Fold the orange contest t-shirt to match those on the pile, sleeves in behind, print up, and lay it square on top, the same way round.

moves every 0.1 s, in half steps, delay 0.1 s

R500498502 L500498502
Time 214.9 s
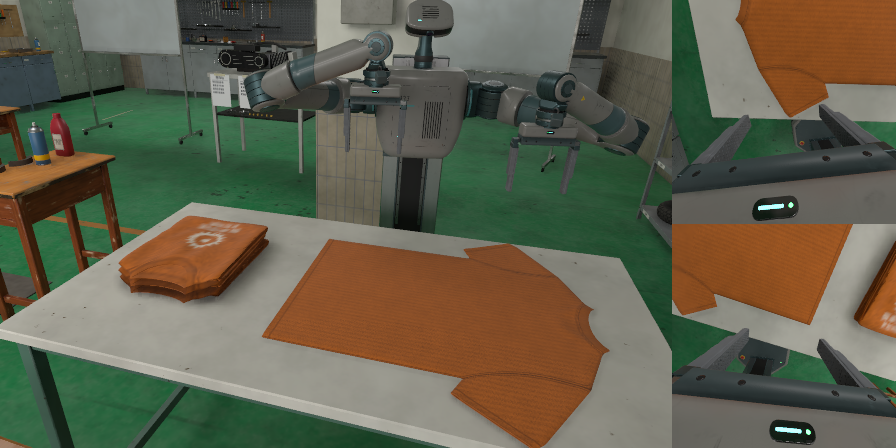C524 R524583561500600500401500511128e450547584 L633604543499600500400499510128e701572577

R496504502500504500500 L498502504500504500500
R490512502500510500493e488498510 L498508508500512500493e504496504
R484522502500518500500e478492518 L496514512500518500500e508490506
R478528502500524500489e472482526 L496516514500524500496e512480510
R476530502500528500500e470478530 L494518516500526500500e512478512
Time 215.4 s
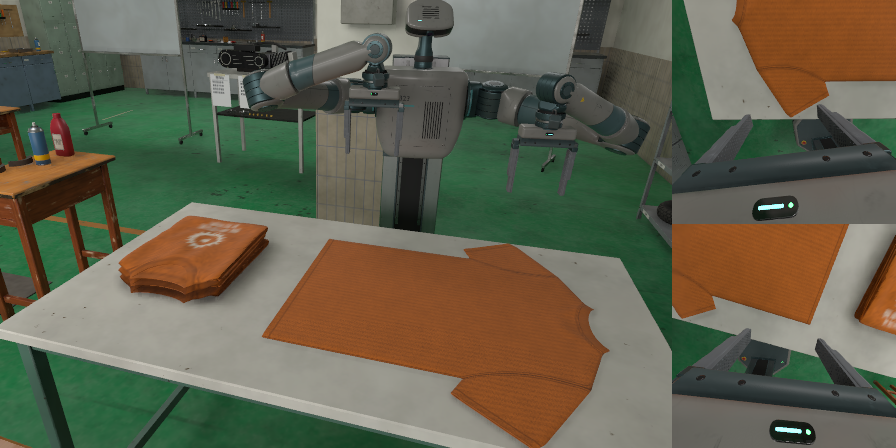C524 R523586561500600500402500517117e447546587 L632606544499600500401499516117e703571578

R474532502500530500495e468476532 L494522516500528500495e514476512
R472534502498530500500e470486530 L494524518500530500500e512478512
R472538502498532500494e470502526 L494526518500534500494e510478512
R468542502498536500500 L494526520500536500500e512484510
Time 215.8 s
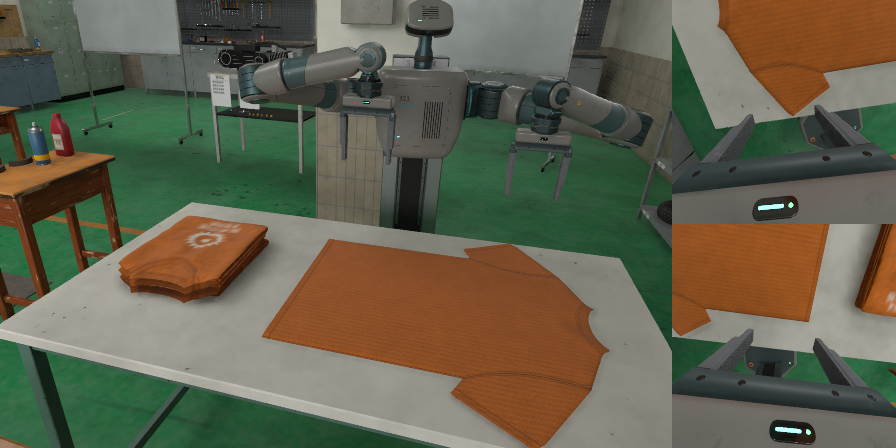C524 R519592561500600500406500534106e442543592 L632610546500600500405500533106e705567580

R468544502500538498494 L494528520500538500494
R466546502500540500500 L494530518500540500500
R468548500500540500493 L494532518500542502493
R470550500500542500500 L494532518500542502500
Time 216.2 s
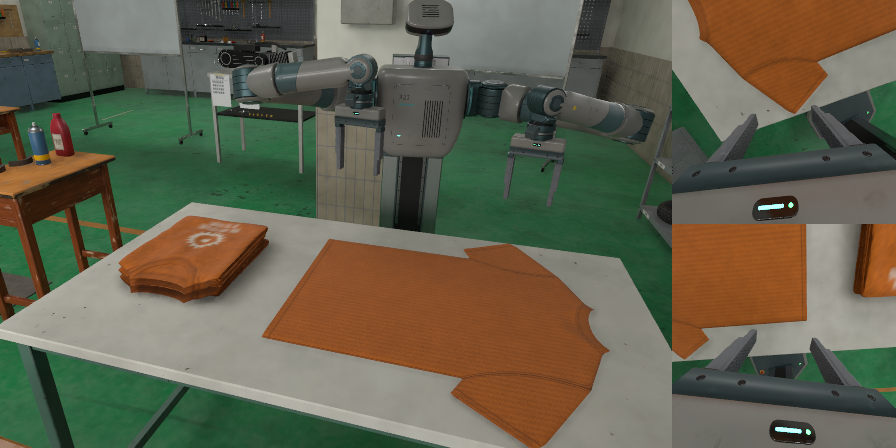C524 R514599561500600499416501554093e437546595 L631615549500600501415500553093e706567581

R472550500500544500494 L494532518500544500494
R472550502500546500500 L494534518500544500500
R470552502500546500493 L496534516500546500493
R472554502498548500500 L496536514500546500500
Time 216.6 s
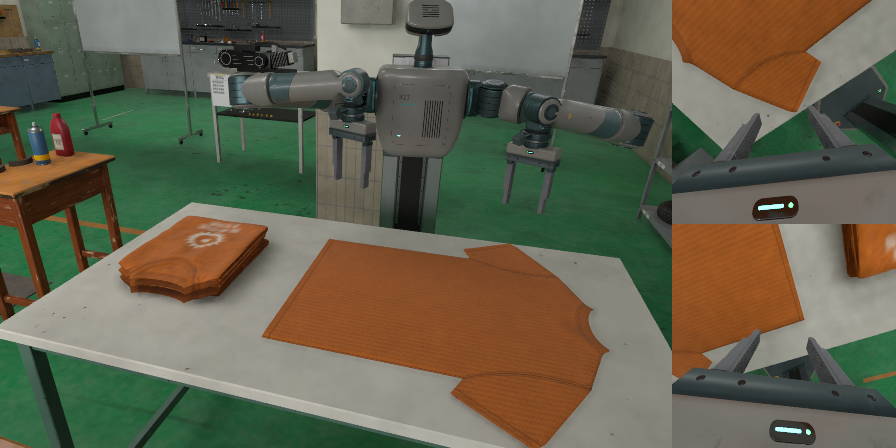C524 R509608560500600500432500573080e433551598 L630621552500600501431499573080e707570582

R474554500498548500493 L498536514500548500493
R476552500498548500500 L496534512498548500500
R478552502500548500494 L496534512500548500495
R480552502500546500500 L496534510500546500500
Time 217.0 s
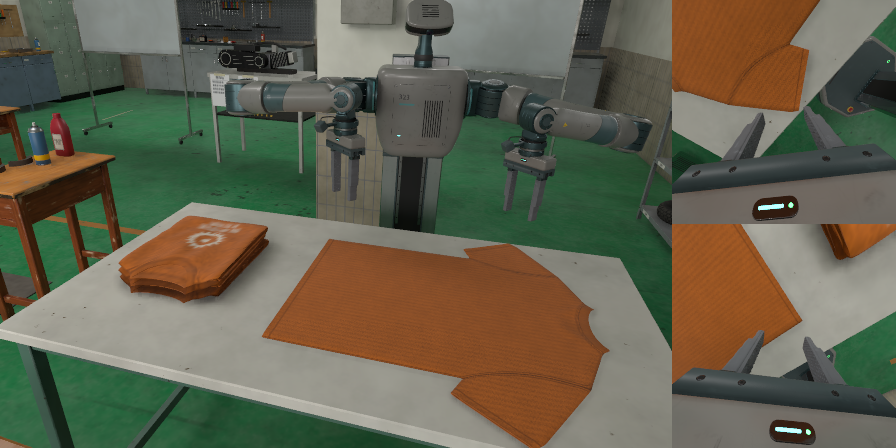C524 R505617560500600499455501589067e430556601 L629627554500600501454499589068e707574583

R482552502500544500496 L498534510500544500496
R484550502500538500500e488524512 L498534508500540500500
R484550504498536500496e490518512 L500532506498536500496
R486548504500532500500e492520510 L498530506500534500500e502514502
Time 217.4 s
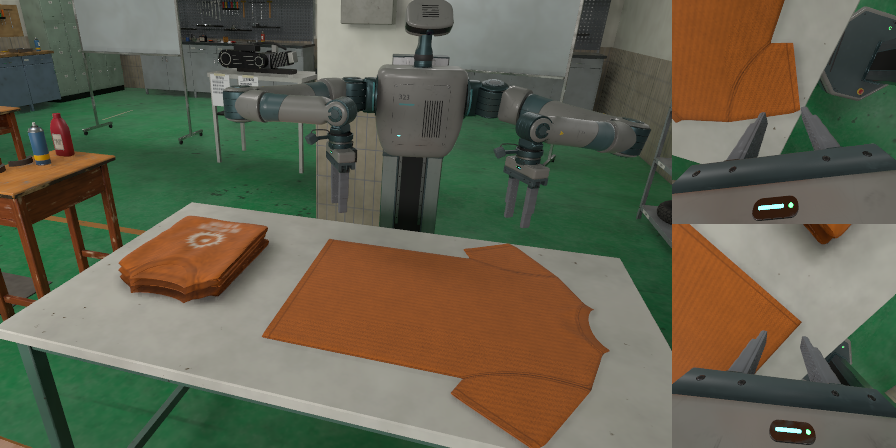C524 R502626560500600500478500598059e428560603 L629633555500600501477499597060e707577583

R486544504498532500496 L498530506500532500496e502510502
R488540502500530500500 L498528504500530500500
R488538502500530500500 L498528504500528500500
R490538502500528500500 L500526504500528500500
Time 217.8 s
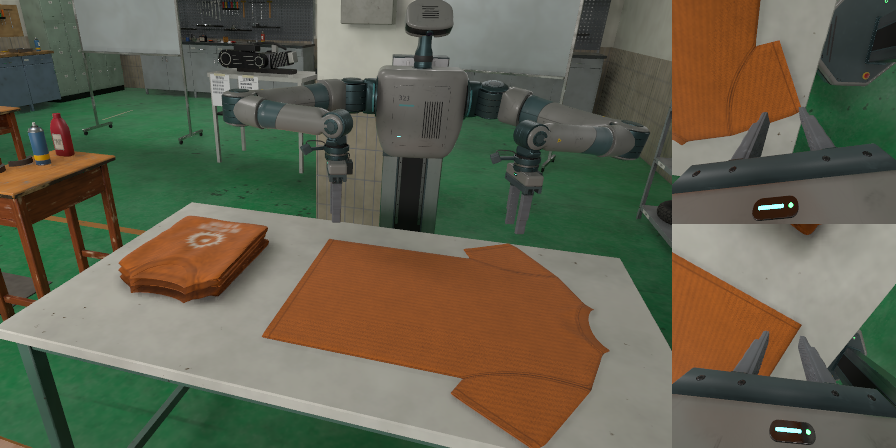C524 R500634560499600499497501600055e427564605 L628638555500600501496499600056e707578584

R492536502500526500494 L498524502500526502494
R494534502498524500500 L498522504500524502500
R494532502498524500500 L498520504500524500500
R494530504498522500500 L500518502498522500500
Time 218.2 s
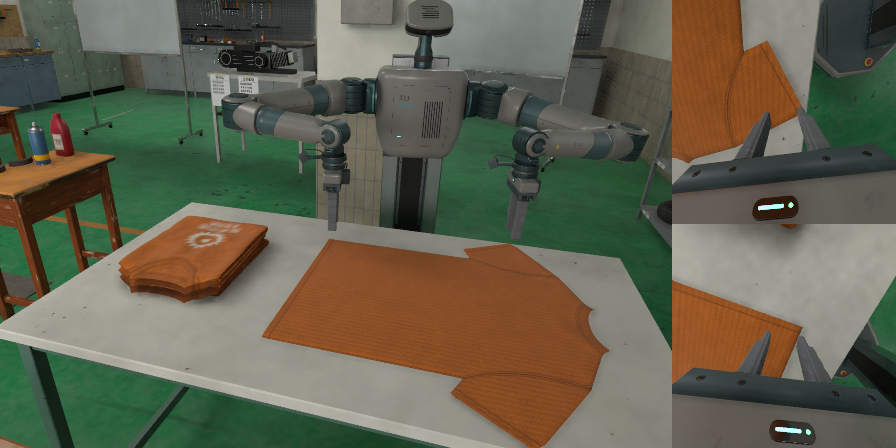C524 R498640560499600500512501599049e427567606 L628643555500600501511499599050e708580584

R496526504500520500495 L500516502498520500496
R496524504500518500500 L500514502500518500500
R498520502500516500500 L500512502500518500500
R498514502500512500500 L500510500
